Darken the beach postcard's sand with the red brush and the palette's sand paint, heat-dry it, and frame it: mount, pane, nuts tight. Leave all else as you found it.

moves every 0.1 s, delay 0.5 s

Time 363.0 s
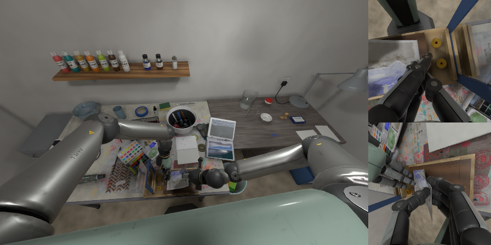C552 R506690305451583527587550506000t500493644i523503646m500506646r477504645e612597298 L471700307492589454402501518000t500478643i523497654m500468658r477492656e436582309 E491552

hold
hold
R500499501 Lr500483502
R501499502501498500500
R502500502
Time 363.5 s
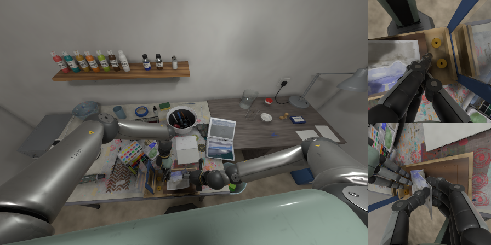C552 R507692304451583527587550505000t500493644i523503646m500506646r477504645e612598298 L471700307492589454402501518000t500478643i523497654m500468658r477492656e436582309 E491552

R502501502500498500500 Lr500483501
R502503501 Lr500482501
R501504501 Lr500482501
R501505500 Lr500482501
R501504500 Lr500481501
R501504499 Lr500481500
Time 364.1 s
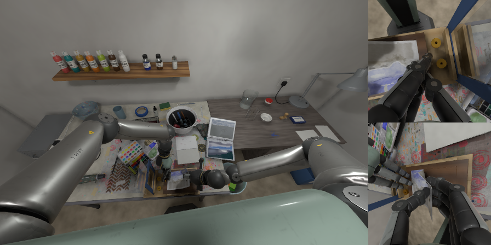C552 R507692305450582527586550507000t500493644i523503646m500506646r477504645e613597298 L471700307492589454402500518000t500478643i523497654m500468658r477492656e437582309 E491552

R500503499 Lr500480500
Lr500479500
Lr500482500
Lr500483502
hold
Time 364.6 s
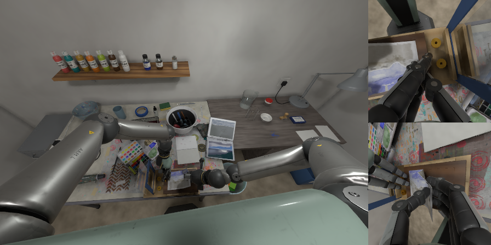C552 R508694305450582526586550508000t500493644i523503646m500506646r477504645e613598297 L471700307492589454402500518000t500478643i523497654m500468658r477492656e436582309 E491552

R500500500 Lr500486504
R500501500
R500502500500499500500 Lr500487505
R501503499
R501504499 Lr500487505
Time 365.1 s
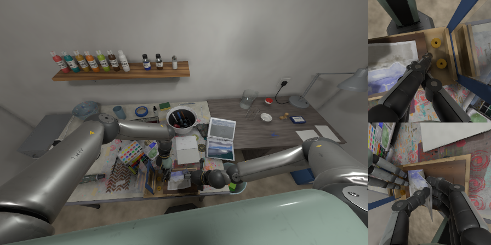C552 R508695305450582526586550508000t500493644i523503646m500506646r477504645e613598297 L471701307492588454402500518000t500478643i523497654m500468658r477487652e437583308 E491552

R501504499
R501503500 Lr500486504
R500503500 Lr500488503
R500503499 Lr500487502
Lr500485502
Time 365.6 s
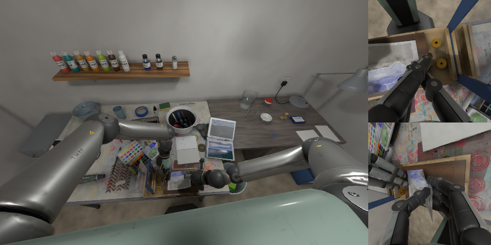C552 R509696305449582526586550509000t500493644i523503646m500506646r477504645e613598297 L471700307492589454402500518000t500478643i523497654m500468658r477489654e437582309 E491552

hold
Lr500487503
Lr500486503
L499507498r500487503
L499504498r500485502
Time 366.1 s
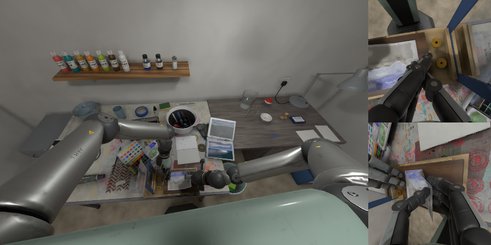C552 R509698305449582526586550509000t500493644i523503646m500506646r477504645e613599297 L472700307492589454402501518000t500478643i523497654m500468658r477491655e436582309 E491552

L499501498
L500496498
L501492497
L504492495r500503500
L509494493r500510499
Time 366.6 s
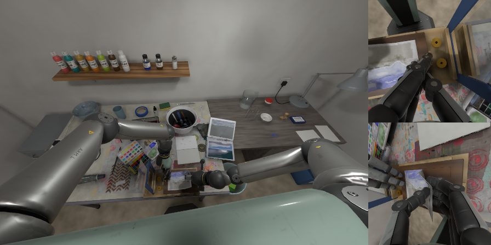C552 R509698305449582526586550509000t500493644i523503646m500506646r477504645e613599297 L471700307492589455402500518000t500478643i523497654m500468658r477490656e436582309 E491552

L514497491r500512498
L515499490r500509498
L513501492
L508503494
L504504496
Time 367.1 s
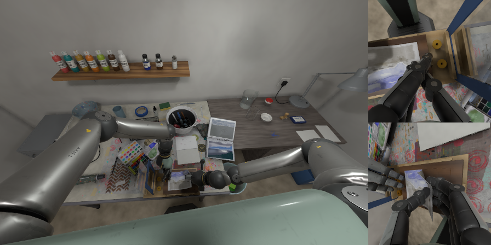C552 R509697305449582526586550509000t500493644i523503646m500506646r477504645e613599296 L474697305492589454402500518000t500478643i523497654m500468658r477482657e436581309 E491552

L501505498
L499506499
L499505498
L500504499
L500503499
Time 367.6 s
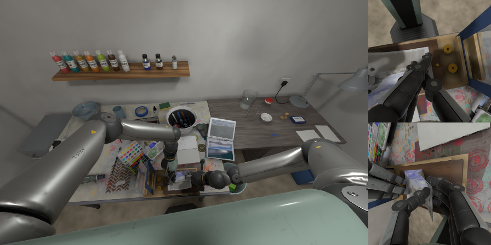C552 R509697305449582526586550509000t500493644i523503646m500506646r477504645e613599296 L479698302491588454402500518000t500478643i523497654m500468658r477491655e439582308 E491552

L499503499
L499504499
hold
hold
hold
